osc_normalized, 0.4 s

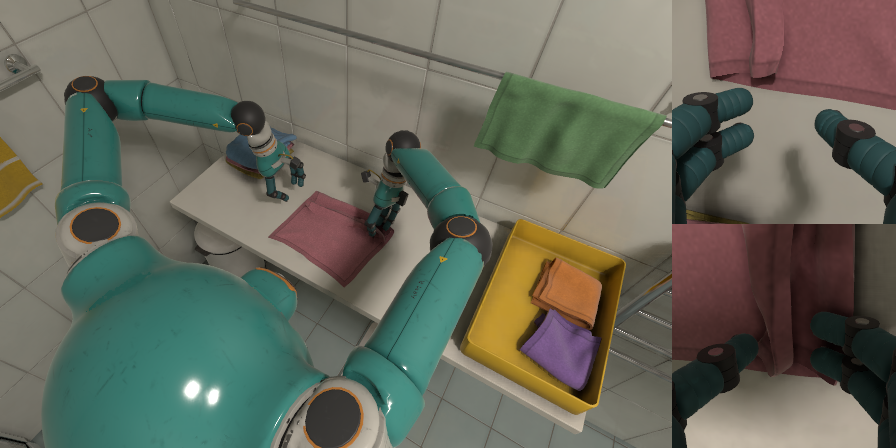R 516 -11 890, -25 4 -97, 96 -7 -25, 30, tips 0 -24 145, 12 23 147, -12 24 147. L 456 220 947, 19 -19 -96, -98 -6 -18, 36, tips 0 27 146, 12 -26 147, -12 -26 147. Base. Camera -11 -280 1667, 48 37 -79, 58 -81 -2

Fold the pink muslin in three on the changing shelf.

[-0.016, 0.000, 0.000, 0.003, 0.057, 0.000, 0.59, 0.000, 0.021, -0.004, 0.000, -0.021, -0.010, 0.000, -0.021, -0.010, 0.000, 0.000, 0.000, 0.000, 0.000, 0.000, 0.43, 0.000, 0.000, 0.000, 0.000, 0.000, 0.000, 0.000, 0.000, 0.000, 0.000, 0.000, 0.000]
